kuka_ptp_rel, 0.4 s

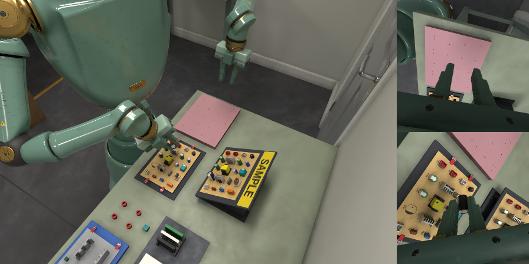R joints 33 30 -59 118 70 -86 108, 352 -15 895, 13 51 -85, 24 82 53, 17. L joints 4 74 -20 141 97 -96 12, 277 288 951, 4 -17 -98, 94 34 -2, 30. Torso joints 386. Base. Camera 779 -275 1585, -47 40 -79, 64 77 1

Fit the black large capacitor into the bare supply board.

R: PTP_REL {A1 0.16, A2 1.77, A3 -0.76, A4 1.93, A5 -1.08, A6 -0.36, A7 -3.52}
R: GRIP(12.8)
L: PTP_REL {A1 0.05, A2 -0.02, A3 -0.05, A4 0.10, A5 -0.02, A6 -0.09, A7 0.15}
